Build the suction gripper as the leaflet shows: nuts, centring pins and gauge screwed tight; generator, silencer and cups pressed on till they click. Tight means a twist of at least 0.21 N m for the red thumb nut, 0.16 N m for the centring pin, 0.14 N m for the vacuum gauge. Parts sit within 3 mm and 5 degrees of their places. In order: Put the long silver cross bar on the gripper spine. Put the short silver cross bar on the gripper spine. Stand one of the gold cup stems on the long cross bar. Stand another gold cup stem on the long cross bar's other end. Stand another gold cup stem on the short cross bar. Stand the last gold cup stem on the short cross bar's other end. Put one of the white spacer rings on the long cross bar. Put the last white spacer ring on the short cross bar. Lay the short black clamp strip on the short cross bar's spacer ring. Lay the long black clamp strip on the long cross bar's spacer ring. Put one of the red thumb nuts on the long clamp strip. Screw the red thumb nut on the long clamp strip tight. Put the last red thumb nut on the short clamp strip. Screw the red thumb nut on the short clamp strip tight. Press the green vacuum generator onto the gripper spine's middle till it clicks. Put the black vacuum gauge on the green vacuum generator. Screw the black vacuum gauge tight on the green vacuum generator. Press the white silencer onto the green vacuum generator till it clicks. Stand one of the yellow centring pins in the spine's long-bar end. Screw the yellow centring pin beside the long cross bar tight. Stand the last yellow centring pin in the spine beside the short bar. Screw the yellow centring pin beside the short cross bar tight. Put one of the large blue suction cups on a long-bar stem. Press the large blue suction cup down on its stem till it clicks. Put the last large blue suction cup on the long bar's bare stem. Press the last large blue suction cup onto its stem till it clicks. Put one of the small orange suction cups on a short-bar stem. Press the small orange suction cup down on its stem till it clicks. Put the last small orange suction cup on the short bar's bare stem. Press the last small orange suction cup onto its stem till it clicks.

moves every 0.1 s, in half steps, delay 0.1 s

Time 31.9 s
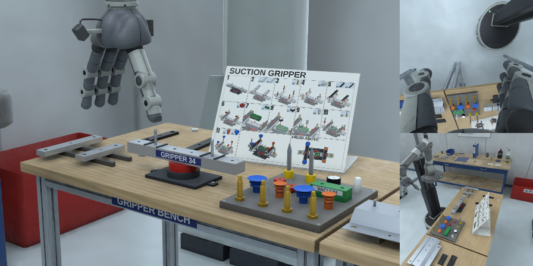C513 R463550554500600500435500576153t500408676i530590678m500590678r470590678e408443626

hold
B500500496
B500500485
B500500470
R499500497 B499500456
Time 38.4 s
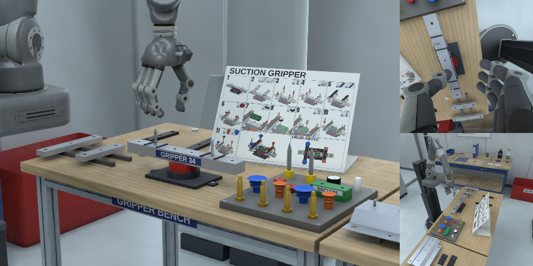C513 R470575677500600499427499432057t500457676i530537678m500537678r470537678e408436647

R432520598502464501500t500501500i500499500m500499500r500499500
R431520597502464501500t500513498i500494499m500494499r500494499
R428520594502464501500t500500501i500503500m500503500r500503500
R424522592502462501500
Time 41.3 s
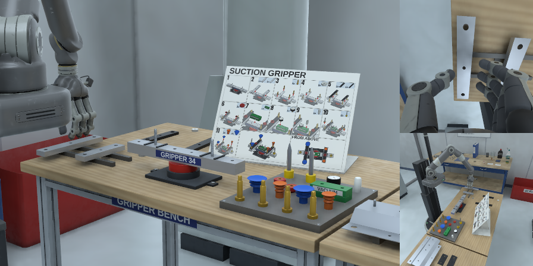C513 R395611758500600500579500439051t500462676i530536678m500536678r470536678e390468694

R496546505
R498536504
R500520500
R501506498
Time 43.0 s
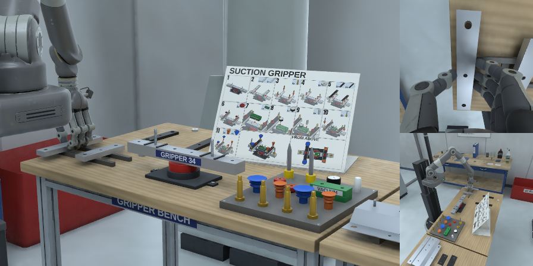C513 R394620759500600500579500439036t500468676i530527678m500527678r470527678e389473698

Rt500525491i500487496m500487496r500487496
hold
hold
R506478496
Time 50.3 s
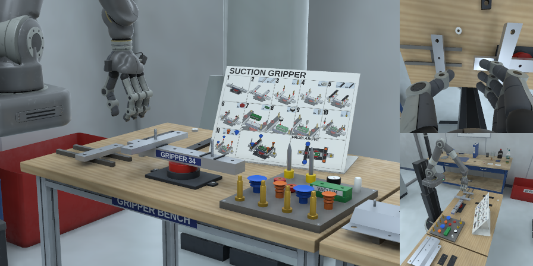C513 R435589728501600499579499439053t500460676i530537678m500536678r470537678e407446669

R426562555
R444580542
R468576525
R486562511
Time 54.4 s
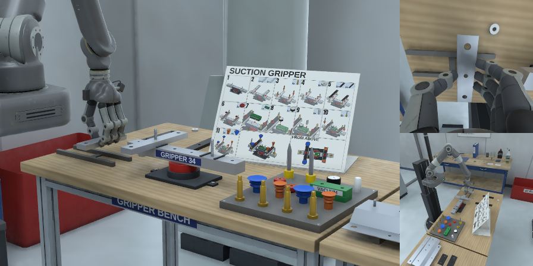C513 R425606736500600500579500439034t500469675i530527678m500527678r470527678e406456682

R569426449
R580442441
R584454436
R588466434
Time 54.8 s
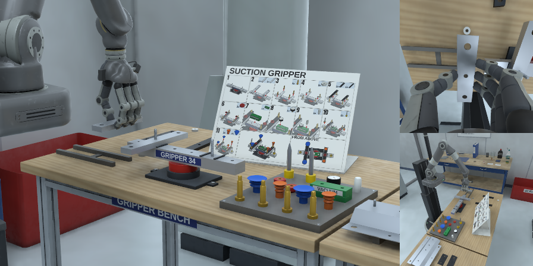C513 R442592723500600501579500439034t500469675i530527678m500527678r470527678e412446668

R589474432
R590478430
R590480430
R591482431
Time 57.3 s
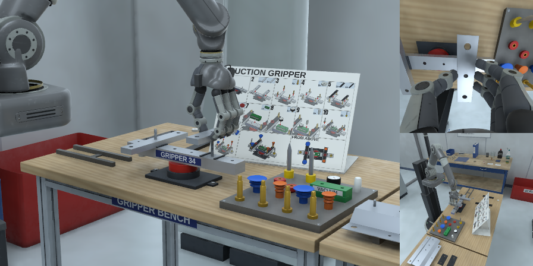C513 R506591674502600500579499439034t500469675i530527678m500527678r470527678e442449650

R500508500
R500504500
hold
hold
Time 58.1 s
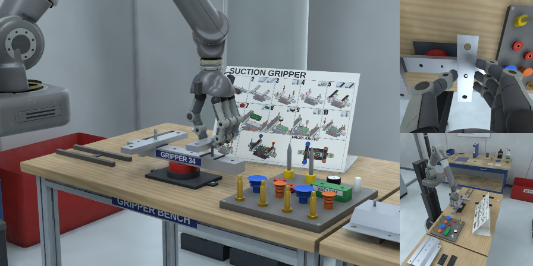C513 R506598674501600500579499439034t500469675i530527678m500527678r470527678e446453652

R500526500
R500516500
R500506500
hold
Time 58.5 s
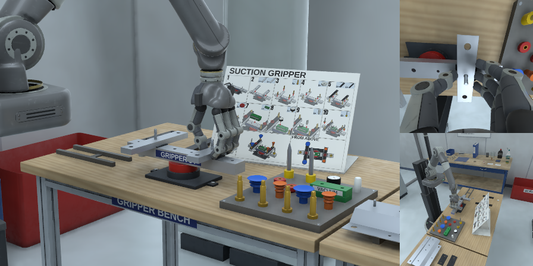C513 R506603674502600500579498439034t500469675i530527678m500527678r470527678e448455653

hold
R500502500t500518494i500490497m500490497r500490497
Rt500506498i500496499m500497499r500497499
Rt500499500i500501500m500501500r500501500
Rt500498500i500502500m500502500r500502500
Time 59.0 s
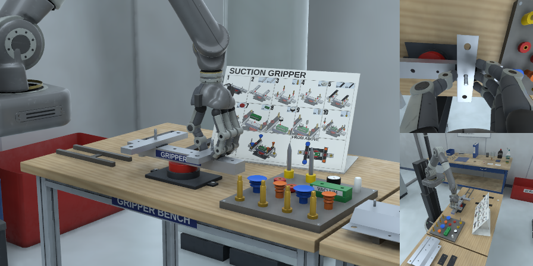C513 R506603674502600500579498439036t500468675i530527678m500527677r470528678e448455654

Rt500497500i500504500m500504500r500503500
Rt500496500i500504500m500504500r500504500
Rt500493500i500508500m500508500r500507500
Rt500492500i500506500
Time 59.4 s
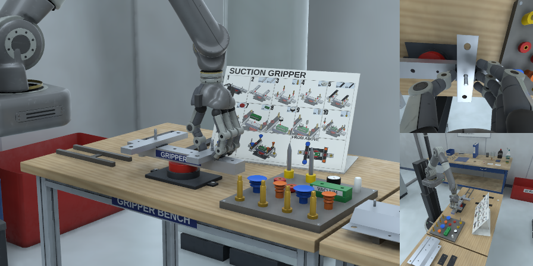C513 R506603674502600500579498439045t500465675i530532678m500532678r470532678e448455653

Rt500492500
Rr500502500
Rt500496501
hold
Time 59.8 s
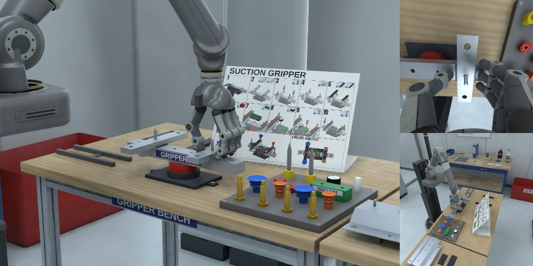C513 R506603674502600500579499439057t500457676i530536678m500537678r470536678e448456653

Rt500499501
hold
Rt500501500
R500498500
R500484500t500502500
R500470500t500503500
R502468496t500503500
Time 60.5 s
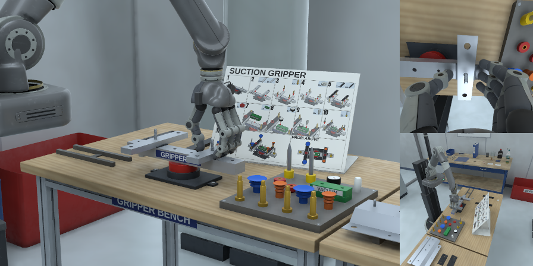C513 R506600674502600500579499439055t500458676i530536678m500537678r470536678e446454652

R503474493t500503500
R504484495
hold
hold
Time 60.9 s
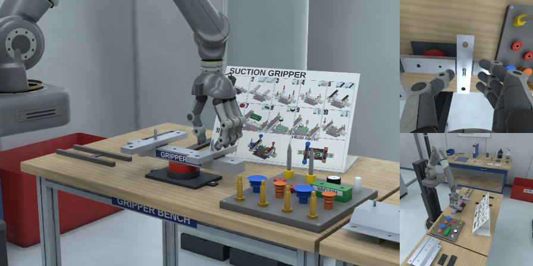C513 R506596673502600500579498439053t500461676i530536678m500537678r470536678e445452651

hold
Rt500498501i500505501m500502502r500505501
Rt500484504i500520502m500515504r500521502
Rt500465504i500551500m500534504r500551500
Rt500453500i500568489m500546500r500568489
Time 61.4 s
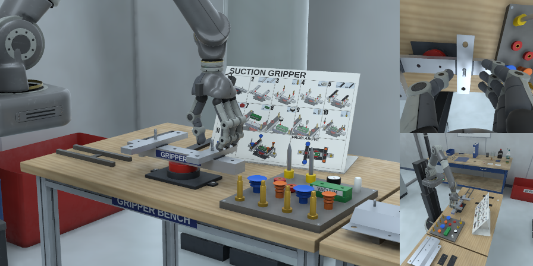C513 R506596673502600500579498439080t500448680i530557681m500551682r470557681e445452651

Ri500560482m500539496r500560482
Ri500541479r500541479
Rt500486496i500521485r500521485
Ri500511491r500511491
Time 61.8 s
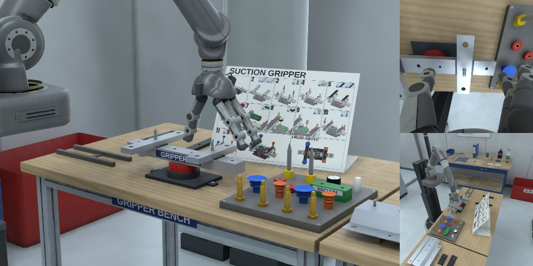C513 R506596673502600500579498439153t500412678i530621660m500589678r470621660e445452651

Rt500495498
R502494496t500507499m500492500
R505484494t500512500m500488500
R513478482500498500500m500488500
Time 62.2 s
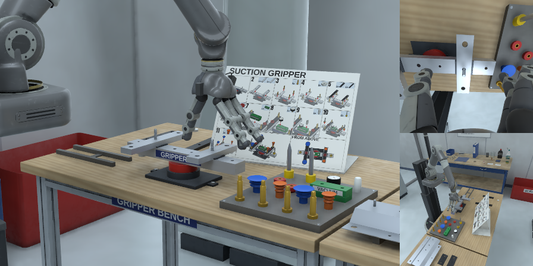C513 R507595672502600500579498439145t500414677i530621660m500582679r470622660e444451650

R524480469t500509499m500489499
R532484458500498500500t500508499m500489499
R541488447500496500500t500507500m500489500
R545492440500492500500t500507499m500487500
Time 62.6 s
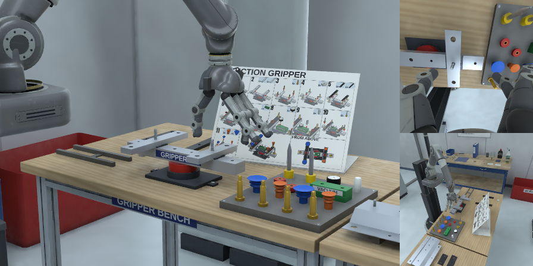C513 R514591663502600500581498441121t500424676i530621660m500568678r470622660e446450645

R548494439500488500500t500507500m500487501
R548496437498488499500t500508499m500488500
R548498437498490499500t500508500m500488500
R548502437500490500500t500509500m500488500
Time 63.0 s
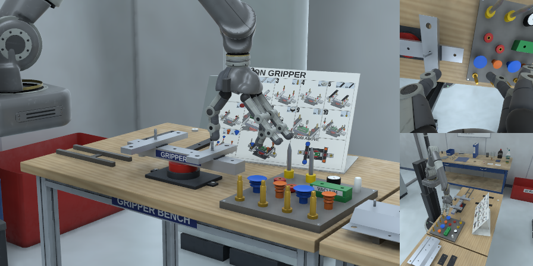C513 R524590649502600499586498448098t500432676i530621660m500554678r470622660e452453639

R548502437500490500500t500509500m500488500
R549502435499492497500t500510500m500488500
R547504436499494497500t500510500m500488500
R546504438498494499500t500510500m500488500
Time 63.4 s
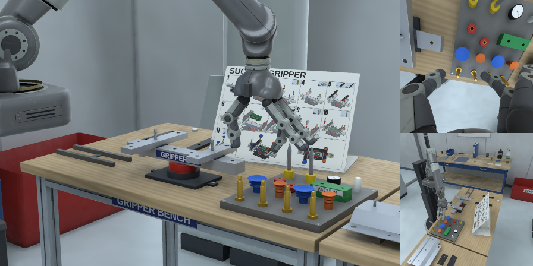C513 R535591635502600499589498454074t500442676i530621660m500540678r470622660e459457632

R548504437498492499500t500510500m500488500
R548504437501490498500t500511500m500488500
R548506437501490498500t500512500m500495500
R548508437498488499500t500512500m500495500e530530461
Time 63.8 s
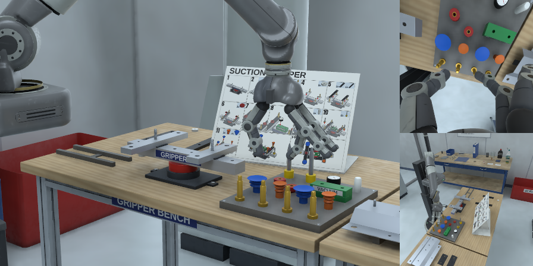C513 R546592620502600500592498461050t500454676i530621660m500527678r470622660e466463625

R548510439498488499500t500512500m500498500
R545514440499492497500t500512500
R542518445501494498500t500512500
R535520455t500503499i500503497m500495498r500502498
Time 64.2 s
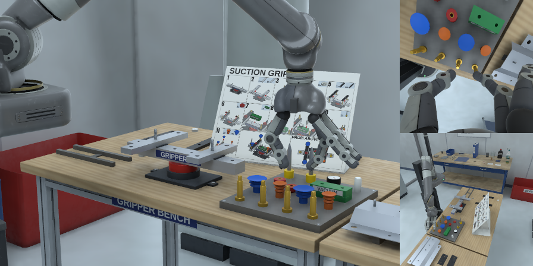C513 R557595606503600500595497468033t500469676i530621660m500525678r470622660e473471617

R526522466498498499500t500508497i500500499m500484494r500499500
R516520477t500502499i500504497m500498499r500503497
R509516486499498497500t500510498i500502498m500490497r500502498
R505514494t500500501i500506494m500509503r500506495
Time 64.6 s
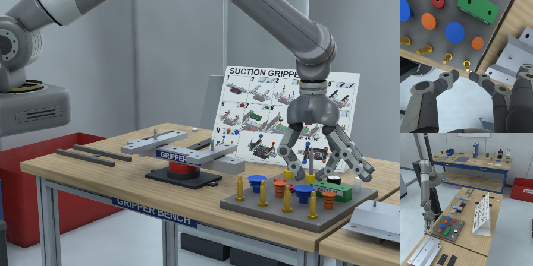C513 R560599601503600499595497469021t500473674i530620661m500517675r470619662e476476614

R504510497t500501500i500504496m500500501r500505496
R500506500t500498502m500509503
Rr500503497
hold
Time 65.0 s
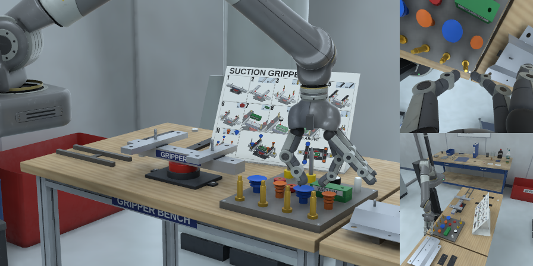C513 R561601601503600499595496469026t500473676i530619662m500522678r470624658e477477614

Rr500501499
hold
hold
R501514498
R504528497
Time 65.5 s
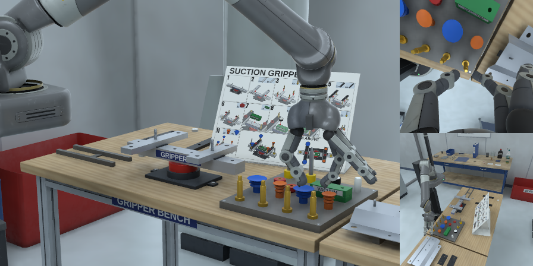C513 R561602601504600499595496469028t500473676i530619662m500524678r470625657e477478614

R503538499
R501538498
R498534499
R500524500
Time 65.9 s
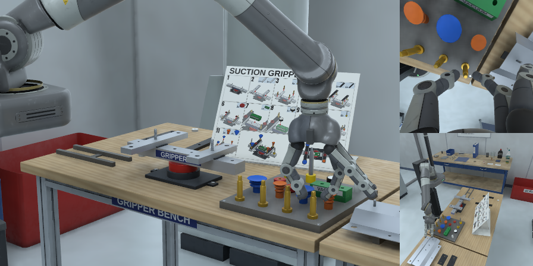C513 R561611601503600499595496469028t500473676i530619662m500524678r470625657e480483613

hold
hold
hold
hold
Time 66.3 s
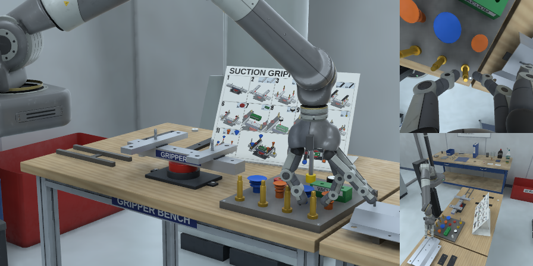C513 R561612601504600499595496469028t500473676i530619662m500524678r470625657e480484613

Rt500505500i500506495m500496500
Rt500506500m500495500
hold
Rt500506500m500495500
Rt500506500m500495500
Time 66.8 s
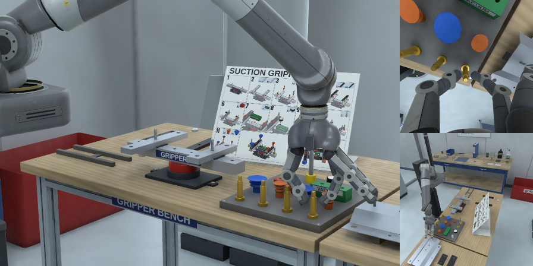C513 R561612601504600499595496469018t500478676i530624658m500519678r470625657e480483613

Rt500506500m500495500
Rt500506500m500495500
Rt500503499m500496499
R500502500t500507497i500497502m500488495r500495504
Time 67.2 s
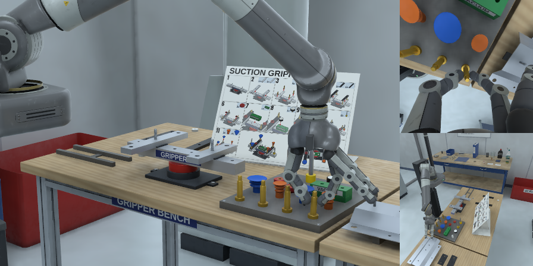C513 R561612601504600499595496469011t500483677i530625657m500516679r470625657e480483613

Rt500512494i500493506m500480490r500493506
Rt500514493i500490508m500478489r500493506
Rt500515493i500492506m500478490r500492506
Rt500514494i500494504r500492506
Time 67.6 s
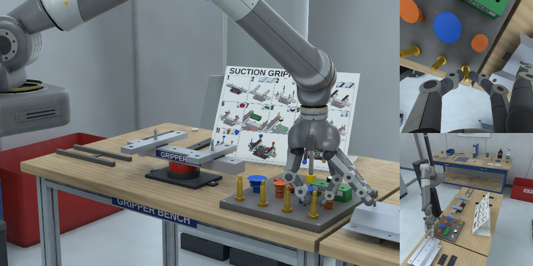C513 R561612601503600499595496469008t500484675i530612668m500515677r470617663e480484613

Ri500497502r500492506
Rr500492505
R500494500r500492505
R499474502i500503498r500492505
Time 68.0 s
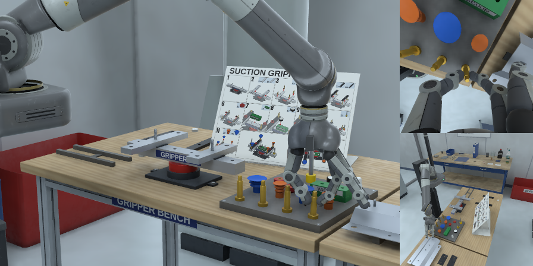C513 R561612601503600499595496469008t500484675i530605672m500515677r470608669e480483613

R496450505r500492505
R482430523
R469418545
R454428571
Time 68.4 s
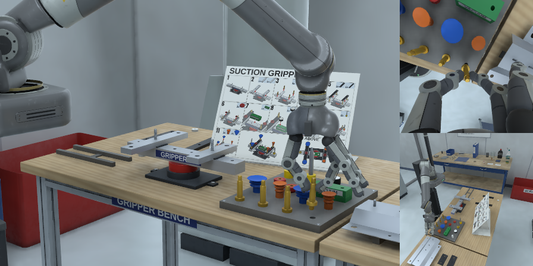C513 R559600604504600499595496469008t500484675i530606672m500515677r470600674e474472617

R443446590
R437462598
R434474599
R432482603
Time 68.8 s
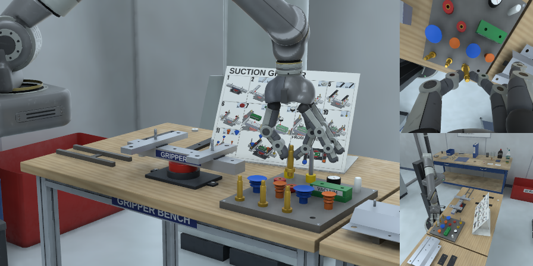C513 R546589624504600499595495469008t500484675i530606672m500515677r470599675e462459627

R434486604500500500500
R433490605
R432490603
R433490601
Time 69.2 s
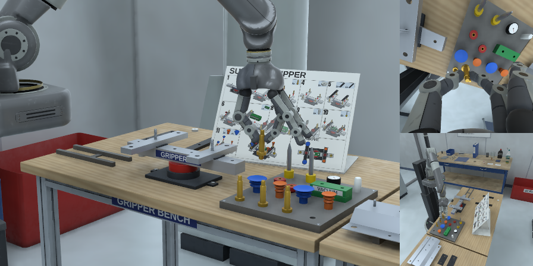C513 R529585650505600499595495469008t500484675i530606672m500515677r470599675e452452638

R433490601e462480533
R432490603e463484531
R434490604
R434490604500498500500
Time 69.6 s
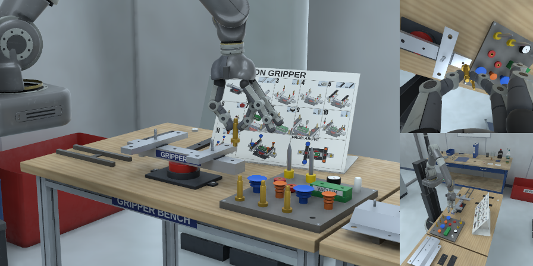C513 R514583673505600499595495469008t500484675i530606672m500515677r470599675e443448646

R433490601
R433490601
R435490602
R434492604500500500500
